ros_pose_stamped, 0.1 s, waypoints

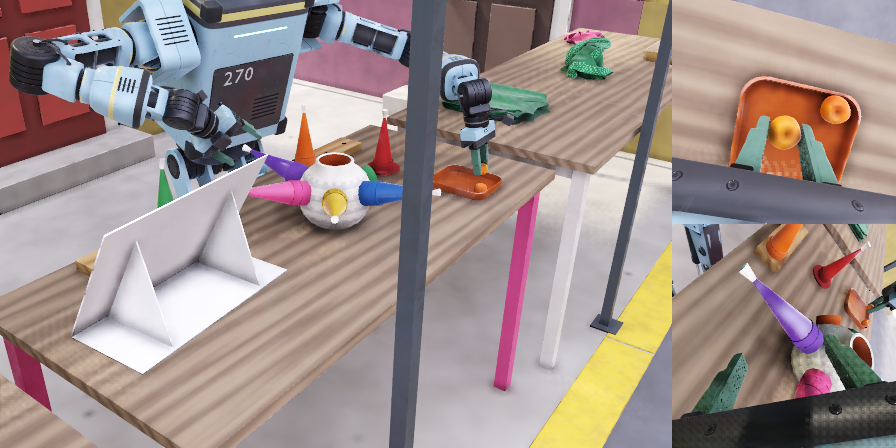R 311 -197 190, -4 77 -63, 44 58 68, 84. L 589 393 56, 19 4 -98, 16 -99 -1, 32. Base. Camera 1599 -1102 797, -65 61 -46, 68 73 0
right_pose: {position: {x: 0.3106, y: -0.1966, z: 0.1901}, orientation: {x: -0.199, y: -0.882, z: -0.412, w: 0.113}}
right_gripper: {position: 0.0841}
left_pose: {position: {x: 0.5891, y: 0.3931, z: 0.0556}, orientation: {x: -0.992, y: -0.081, z: -0.097, w: 0.013}}
left_gripper: {position: 0.0319}
base: {forward: 0.0000, left: 0.0000, turn_left: 0.000}

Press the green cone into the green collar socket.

right_pose: {position: {x: 0.3088, y: -0.2075, z: 0.1948}, orientation: {x: -0.238, y: -0.868, z: -0.419, w: 0.122}}
right_gripper: {position: 0.0833}
left_pose: {position: {x: 0.5842, y: 0.3775, z: 0.0726}, orientation: {x: -0.992, y: -0.079, z: -0.096, w: 0.014}}
left_gripper: {position: 0.0297}
base: {forward: 0.0003, left: -0.0003, turn_left: 0.000}
